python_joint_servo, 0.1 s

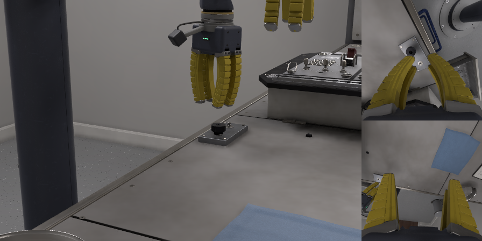R joints 80 64 -76 86 124 -117 72, 591 -529 1030, 0 -1 -100, -20 -98 1, 110. L joints 88 -19 -119 74 -103 72 -61, 467 -246 850, -2 -2 -100, -74 68 0, 29. Camera 540 -1278 1103, -13 95 -27, 99 13 0
right.servo_j([1.391, 1.118, -1.320, 1.505, 2.162, -2.035, 1.254])
right.gripper.move(0.110)
left.servo_j([1.532, -0.331, -2.070, 1.288, -1.790, 1.258, -1.070])
left.gripper.move(0.029)

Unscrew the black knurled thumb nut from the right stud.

left.servo_j([1.495, -0.371, -2.053, 1.186, -1.805, 1.303, -1.289])
left.gripper.move(0.028)
